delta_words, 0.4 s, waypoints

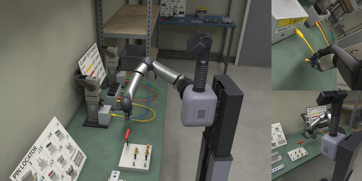R -50 984 1422, 0 100 0, 16 0 99, 9, tips 8 28 104, 21 46 105, 5 54 108, -8 37 46. Base. Camera 1893, 0 48 88, 100 -1 0

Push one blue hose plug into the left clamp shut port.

R right 8 down 4 near 32 ccw 7 close 9t505522491i497490497m499484492r500500500 B500500500
